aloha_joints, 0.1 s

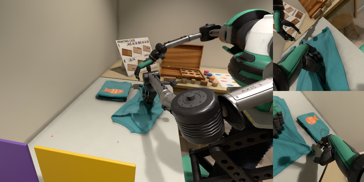R joints 84 77 -95 108 70 -37 18, 513 -303 75, 0 0 -100, 93 36 0, 40, tips 15 19 125, 21 74 125, 4 74 125, -13 75 121, -27 77 110. L joints 68 20 -85 90 74 -49 -21, 427 -112 16, 1 -1 -100, -8 100 -1, 18, tips 15 -31 124, 21 -64 125, 4 -64 125, -13 -59 122, -27 -61 109. Torso joints 235. Base. Camera 382 564 438, 17 -87 -47, -98 -22 5
[1.192, 0.345, -1.489, 1.567, 1.299, -0.850, -0.360, 0.19, 0.015, -0.031, 0.124, 0.021, -0.064, 0.125, 0.004, -0.064, 0.125, -0.013, -0.059, 0.122, -0.027, -0.061, 0.109, 1.468, 1.340, -1.663, 1.882, 1.215, -0.650, 0.320, 0.41, 0.015, 0.019, 0.125, 0.021, 0.074, 0.125, 0.004, 0.074, 0.125, -0.013, 0.075, 0.121, -0.027, 0.077, 0.110, 0.235, 0.000, 0.000, 0.000]

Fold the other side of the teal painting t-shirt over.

[1.191, 0.344, -1.491, 1.563, 1.298, -0.850, -0.362, 0.20, 0.015, -0.030, 0.125, 0.021, -0.064, 0.125, 0.004, -0.064, 0.125, -0.013, -0.059, 0.122, -0.027, -0.061, 0.109, 1.468, 1.322, -1.652, 1.902, 1.106, -0.757, 0.530, 0.41, 0.015, 0.020, 0.125, 0.021, 0.074, 0.125, 0.004, 0.074, 0.125, -0.013, 0.075, 0.121, -0.027, 0.077, 0.110, 0.235, 0.000, 0.000, 0.000]
